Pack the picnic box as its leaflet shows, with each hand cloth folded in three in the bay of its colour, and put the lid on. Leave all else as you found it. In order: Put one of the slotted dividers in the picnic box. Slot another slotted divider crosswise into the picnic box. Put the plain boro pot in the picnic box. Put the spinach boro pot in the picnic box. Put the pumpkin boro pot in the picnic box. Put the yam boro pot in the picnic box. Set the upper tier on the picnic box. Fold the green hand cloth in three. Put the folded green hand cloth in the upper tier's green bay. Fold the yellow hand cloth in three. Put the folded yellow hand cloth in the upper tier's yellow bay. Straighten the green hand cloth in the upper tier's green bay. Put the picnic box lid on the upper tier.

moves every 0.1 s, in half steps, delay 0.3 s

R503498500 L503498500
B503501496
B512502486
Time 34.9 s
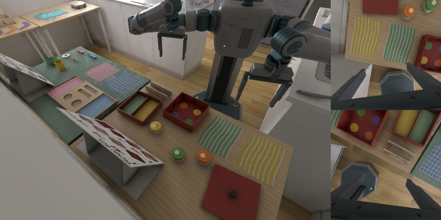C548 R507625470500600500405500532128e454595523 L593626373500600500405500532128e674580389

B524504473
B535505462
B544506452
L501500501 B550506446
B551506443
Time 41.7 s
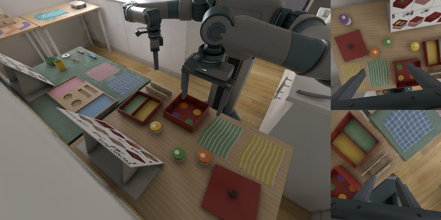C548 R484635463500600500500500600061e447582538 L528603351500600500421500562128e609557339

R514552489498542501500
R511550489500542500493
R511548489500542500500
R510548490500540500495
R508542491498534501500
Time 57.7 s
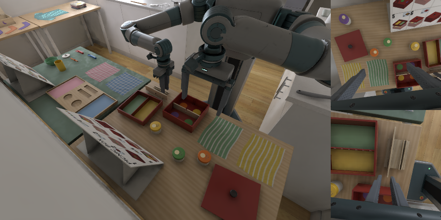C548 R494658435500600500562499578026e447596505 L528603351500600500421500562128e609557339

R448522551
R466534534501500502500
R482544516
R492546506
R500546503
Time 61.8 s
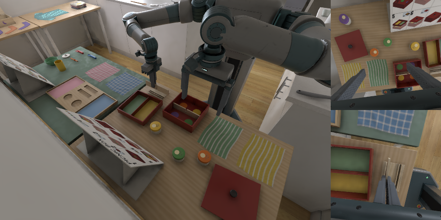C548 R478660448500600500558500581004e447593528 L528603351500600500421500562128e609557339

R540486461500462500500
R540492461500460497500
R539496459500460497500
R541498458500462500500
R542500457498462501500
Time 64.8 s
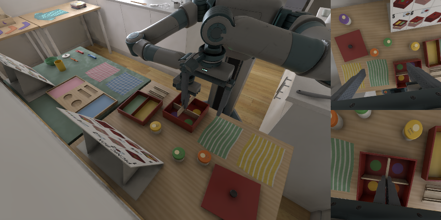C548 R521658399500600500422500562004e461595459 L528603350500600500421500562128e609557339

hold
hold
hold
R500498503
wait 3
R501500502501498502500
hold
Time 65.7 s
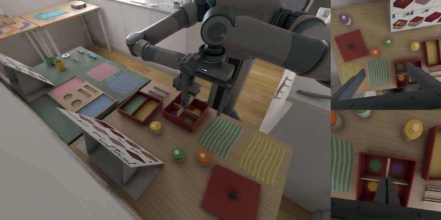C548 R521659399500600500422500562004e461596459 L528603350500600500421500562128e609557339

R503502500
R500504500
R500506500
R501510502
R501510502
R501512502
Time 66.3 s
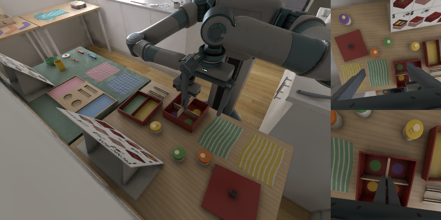C548 R521659399500600501421499562004e462596458 L528603350500600500421500562128e609557339

R501510502
R501510502
R501510502
R501510502
R501510502
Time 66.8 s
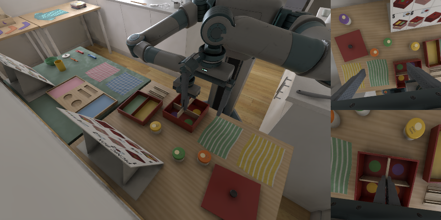C548 R521662399499600501421499562004e462598459 L528603350500600500421500562128e609557339

R500510500
R500508500
R501508502
R502508503
R502510503
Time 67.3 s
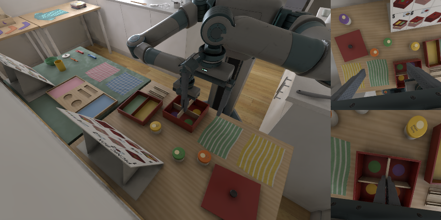C548 R521665399500600501421499562004e462599459 L528603350500600500421500562128e609557339

R501510502
R501510502
R503510500
R503510500
R503510500
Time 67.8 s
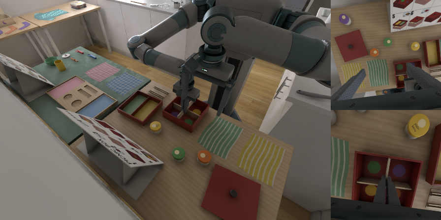C548 R521667399500600501421499562004e462600459 L528603350500600500421500562128e609557339

R501510502
R500512503
R500512503
R500512503
R500510503
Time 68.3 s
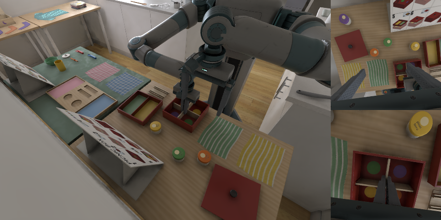C548 R521670399500600501421499562004e463602459 L528603350500600500421500562128e609557339

R500510503
R500510503
R501510502
R501510502
R501512502
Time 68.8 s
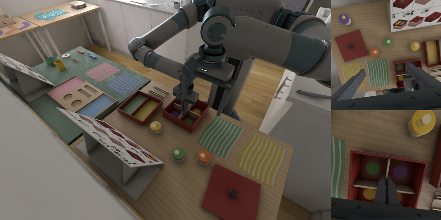C548 R521673399500600501421499562004e463604460 L528603350500600500421500562128e609557339

R501498502502500499500
hold
hold
hold
hold
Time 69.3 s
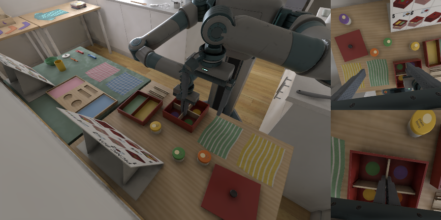C548 R521673399499600500421499562004e463604460 L528603351500600500421500562128e609557339

hold
R501500502500500500522
hold
hold
hold
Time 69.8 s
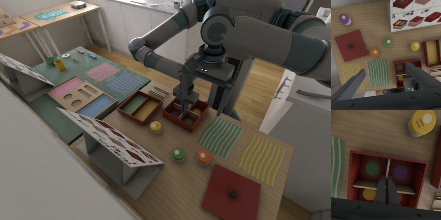C548 R521673399499600501421499562004e463604460 L528603350500600500421500562128e609557339

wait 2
R502490503
R502478503
R502458503
R498442501500502500513
R488432494500510500500
R476432486500522500509
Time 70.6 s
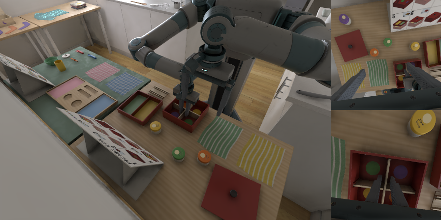C548 R521672399499600501421499562026e463603460 L528603350500600500421500562128e609557339

R457450475500532500500
R443468466500538500508
R432488462500540500500
R428496460500540500508
R427498458500542500500
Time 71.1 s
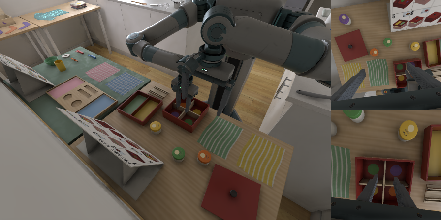C548 R518659397499600500429499570048e461596459 L528603350500600500421500562128e609557339

R425498457498542501508
R426498454498542501500
R426500454498540501508
R425500457498540501500
R428504460498540501504
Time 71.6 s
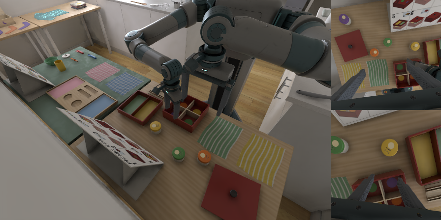C548 R502658388500600501454499589072e460594461 L528603350500600500421500562128e609557339

R440512469500534503500
R454524477500526503500
R473538488498514501500
R486546496
R494548499498502501500
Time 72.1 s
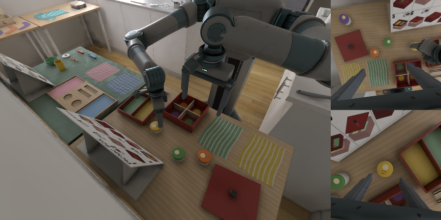C548 R485659378500600501483499599084e460593459 L528603350500600500421500562128e609557339

R500546503
R501538502
R503530500
R503520500
R503514500
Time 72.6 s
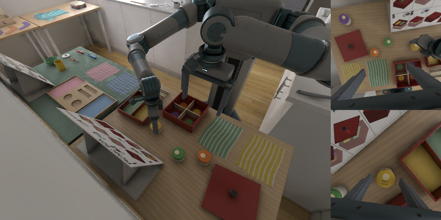C548 R481669377500600501490499599084e462598459 L528603350500600500421500562128e609557339

hold
hold
R501498502
hold
hold
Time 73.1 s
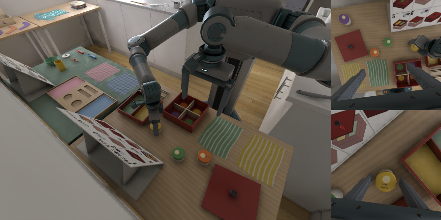C548 R482674377500600501490499599084e463601459 L528603350500600500421500562128e609557339

R501498502500500500496
hold
R501498502500500500496
hold
R501498502500500500496
hold
R501498502500500500496
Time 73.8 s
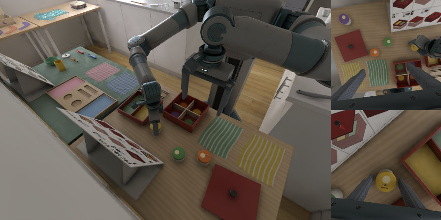C548 R482674377500600501490499599075e463601459 L528603350500600500421500562128e609557339

hold
R501498502500500500496
hold
R501498502500500500496
hold
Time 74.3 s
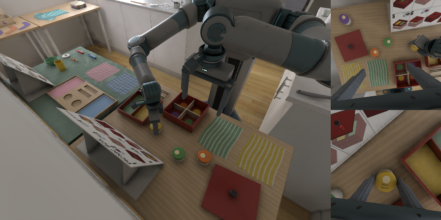C548 R482674377500600501490499599063e463601459 L528603350500600500421500562128e609557339

R501498502498500501496
hold
hold
hold
R502490503500500500496
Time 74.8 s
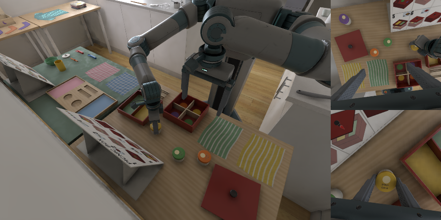C548 R482674377500600501490499599058e463601459 L528603350500600500421500562128e609557339

R502480503
R500462503
R500448503
R500434503
R502428503
R512426506
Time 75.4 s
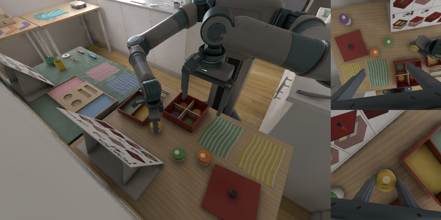C548 R482671377499600500490499599058e462599459 L528603350500600500421500562128e609557339

R527432512
R549448523
R568468535
R579484542502500499500
R583492544
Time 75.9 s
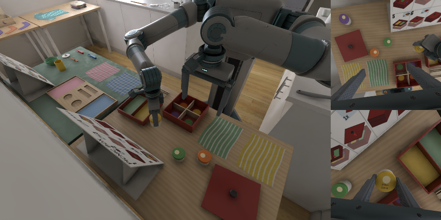C548 R483656378499600500490500599058e460592459 L528603350500600500421500562128e609557339

R583496541
R584498539
R585498540
R587496543
R589498545
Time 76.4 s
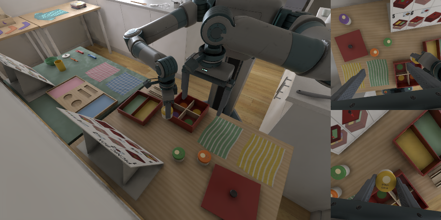C548 R499652386499600500490500599058e460592460 L528603350500600500421500562128e609557339

R589498545
R586496544
R584492546e517496474
R583494544e517482469
R580500544
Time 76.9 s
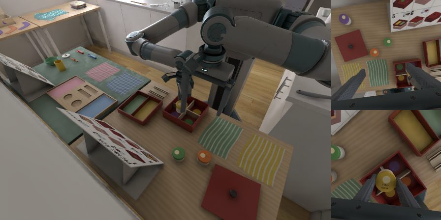C548 R518652395499600500490499599058e462594457 L528603350500600500421500562128e609557339

R571514536
R557526527
R535538516
R519544508
R508544504
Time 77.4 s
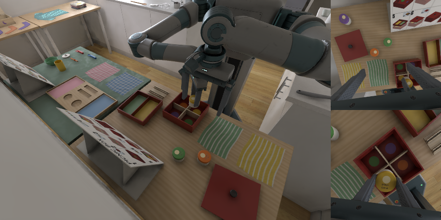C548 R536652404499600501490499599058e467593450 L528603350500600500421500562128e609557339

R504538502
R501528502
R501516502
R500508503
hold
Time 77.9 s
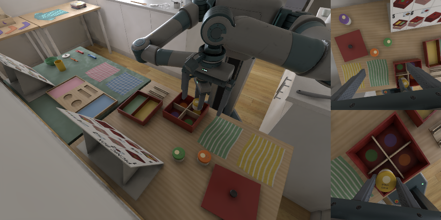C548 R541662406500600501490499599058e469600449 L528603350500600500421500562128e609557339

hold
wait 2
R502502503
R504504505
R505506506
R504508505
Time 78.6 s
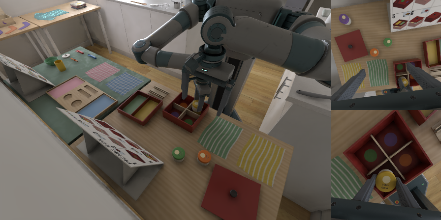C548 R541664406500600501490499599058e469602450 L528603350500600500421500562128e609557339

R504508502
R503510500
R503510500
R501510502
R501508502
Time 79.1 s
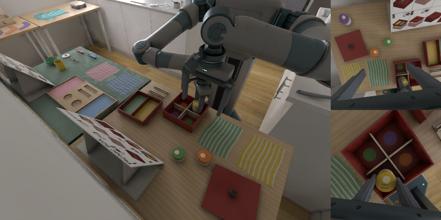C548 R542666406500600501490499599058e470603450 L528603350500600500421500562128e609557339

R498508501
R500510503
R500510503
R501510502
R501510502
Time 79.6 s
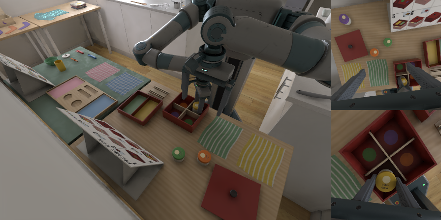C548 R542668406500600501490499599058e470604450 L528603350500600500421500562128e609557339

R501510502
R501510502
R501510502
R500510500
R500506500
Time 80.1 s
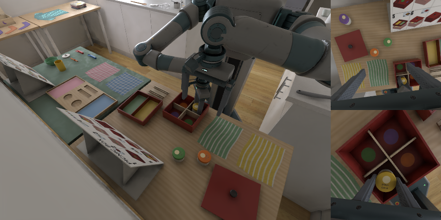C548 R542671406500600501490499599058e470606451 L528603350500600500421500562128e609557339

R501498502
hold
hold
hold
hold
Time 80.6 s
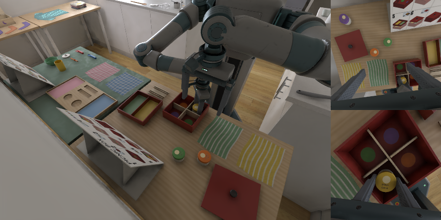C548 R542672406500600501490499599058e470607451 L528603351500600500421500562128e609557339

hold
R500498500500500500515
R500498500500500500508
R500498500500500500496
hold
hold
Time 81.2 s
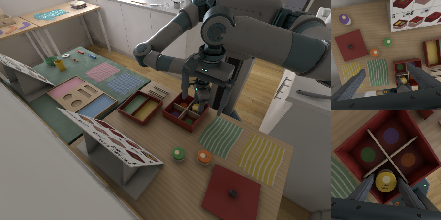C548 R542672406500600501490499599072e470607451 L528603350500600500421500562128e609557339

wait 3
R500492503498500501503
R500482503
R500464503500500500496
R502450503500500500495
R502440506500498500500
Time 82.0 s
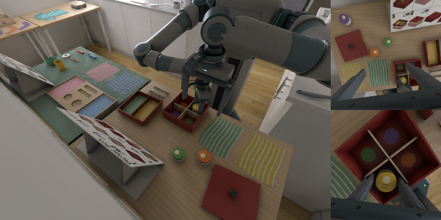C548 R542672406500600501490499599072e470606451 L528603350500600500421500562128e609557339

R498434507500496500500
R481434512500490500500 L498504501500498500500
R467438516500484500500 L497510500500494500495e497494502
R448444521500478500500 L490524497500488500500e497488502
R435452521500476500496 L485536494500482500495e495486504
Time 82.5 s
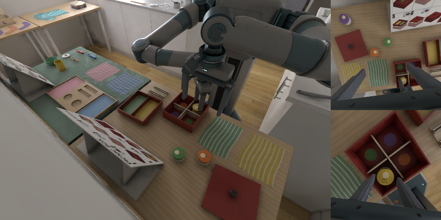C548 R541660407500600501488499599067e469600449 L528603350500600500421500562128e609557339

R422462521500472500500 L480550490500478500500
R413476522500470500496 L477560487498474501495
R406482523500470500496 L476564486498472501500
R405488524501472502496 L476564486498472501495
R406488523501472502496 L479564486500472500500
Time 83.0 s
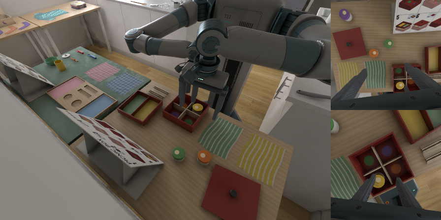C548 R528649411500600500470500596061e461591458 L525611349500600500415500552113e609555339

R408488522500470503496 L480566485500472500495
R409486523498470501496 L481566482498472501500
R409484526500470500496 L478568482498472501495
R407484527500472500496 L476566483500472503500
R403484525501472502496 L476564486500472503495
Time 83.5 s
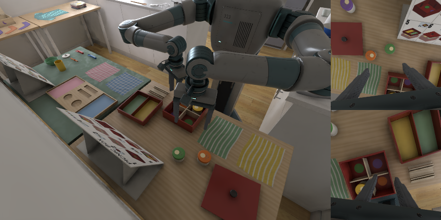C548 R507647415499600500449500586051e451587476 L520626345500600500405500532103e605563340

R402484524501470502495 L479564486498472501500
R400484522501470502500 L480564488498472501495
R403488523501472502496 L480564485500472500500
R408492522500472503500 L482564484500472500496
R422492518498476501500 L485564484498474501500
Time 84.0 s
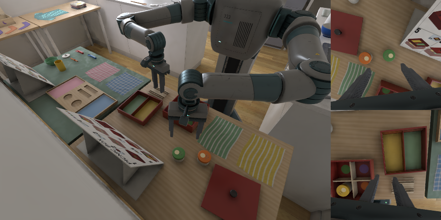C548 R485644421500600500431500572042e446583494 L514641341500600500401500511088e600571341

R436492515498480501497 L487566487498476501500
R455494510500486500500 L493560491
R472496507501490502500 L496556495
R487498503 L498550497
L500548500
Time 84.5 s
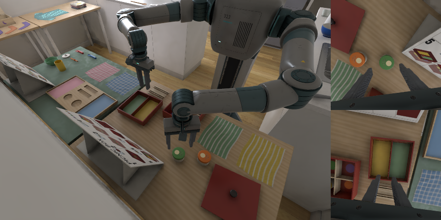C548 R466642425500600499419500558035e444581507 L510656338500600500400500490084e595580344

L502544499
L504542499
L506538501
L504530502
L502520503
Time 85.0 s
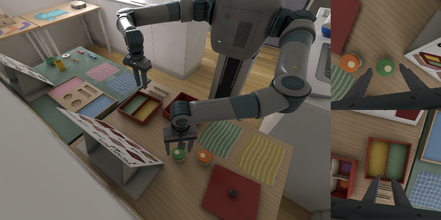C548 R463642426500600500417500556035e444581508 L509668337500600500401500489084e593586346

L503512500
hold
hold
hold
hold
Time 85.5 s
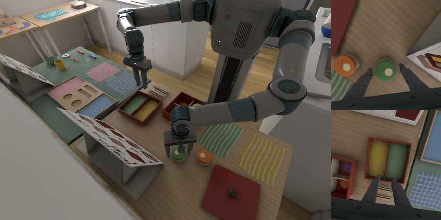C548 R463642426499600500417500556035e444581508 L509673337500600500401500489084e593590346

hold
R503496500 L503496500
L504494502
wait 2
L503498500500498500500
hold
L503498500
L503498500500500500496
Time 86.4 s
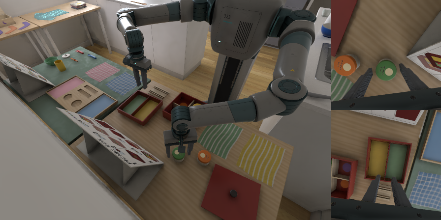C548 R464642425499600500417500556035e444581508 L509673337500600500401500489084e593590346

hold
hold
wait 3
L503498500501500502496
hold
L503498500500500500496
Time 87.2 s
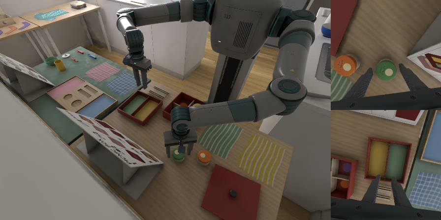C548 R464642425499600500417500556035e444581508 L509673337500600500401500489080e593590346

hold
L504498502498500501496
hold
L503498500500500500496
hold
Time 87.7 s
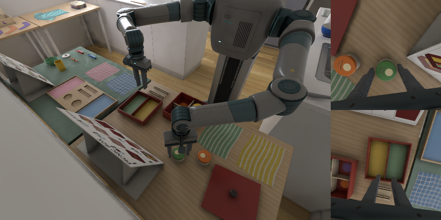C548 R464642425499600500417500556035e444581508 L509673337500600500401500489072e593590346

L503498500500500500496
R503498500
L503498500500500500496
hold
L503498500500500500496
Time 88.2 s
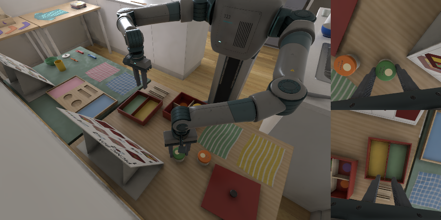C548 R464642425499600500417500556035e444581508 L509673337500600500401500489060e593590346

hold
L504498502500500500496
hold
hold
L503488500
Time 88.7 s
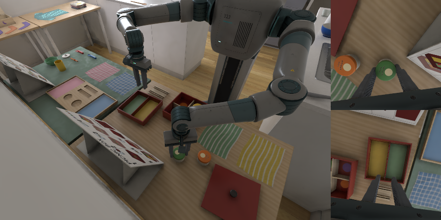C548 R464642425499600500417500556035e444581508 L510673337500600500401500489058e593590346

L502478499
L500458500
L501444502
L502432503
L504428505
L507428509
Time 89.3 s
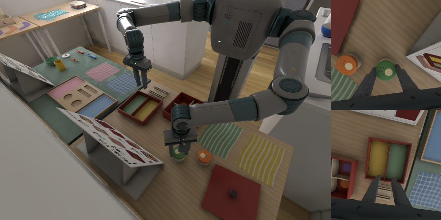C548 R464642425499600500417500556035e444581508 L509670337500600500401500489058e593588346

L510432520
L521446542
L528462562e521476488
L535482580
L535494587
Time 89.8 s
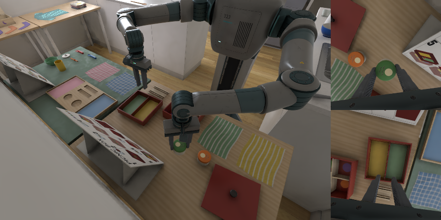C548 R464642425499600500417500556035e444581508 L510655339500600499401500489058e595580344

L536498591
R503498500 L534498592
L534498592
L532498592
L532498589
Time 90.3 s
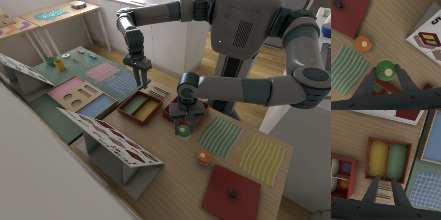C548 R464642425500600500417500556035e444581508 L516651355500600499401500489058e600577341

L532500589
L532506586
L531514582
L525524564
L516532543
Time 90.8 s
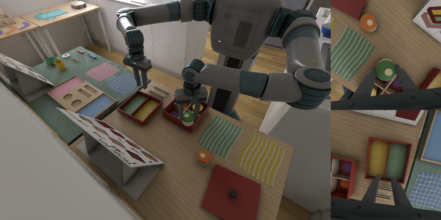C548 R464642425500600500417500556035e444581508 L523651375500600499401500489058e601577341

L507540522
L502542509
L500538503
L501530502
L500520500500500503500
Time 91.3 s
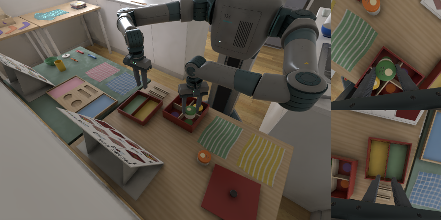C548 R464642425499600500417500556035e444581508 L528656388500600500401500489058e599581342

L502512499
hold
hold
hold
hold
